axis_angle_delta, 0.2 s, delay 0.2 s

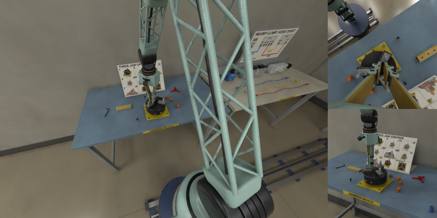R 695 118 149, 0 0 -100, 64 77 1, 11. Camera 56 190 745, 65 -17 -74, -26 -97 0

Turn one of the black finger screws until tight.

position: -0.5 -0.3 0.0; rotation: -0.01 0.01 -1.00 37.3; gripper: 0.0
